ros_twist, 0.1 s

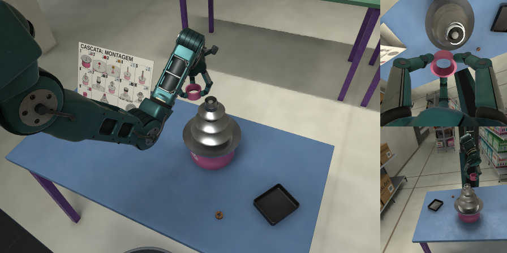R 561 -59 1085, 0 0 -100, -87 -49 0, 47, tips 0 -32 152, 27 16 152, -28 16 152. Camera -120 -413 1781, 57 32 -75, 42 -91 -7

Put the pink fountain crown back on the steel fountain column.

twist: {linear: {x: 0.082, y: -0.139, z: -0.047}, angular: {x: -0.03, y: 0.03, z: -0.07}}
gripper: {position: 0.032}
thumb: {thumb_x: 0.000, thumb_y: 0.000, thumb_z: 0.000}
index: {index_x: 0.000, index_y: 0.000, index_z: 0.000}
middle: {middle_x: 0.000, middle_y: 0.000, middle_z: 0.000}
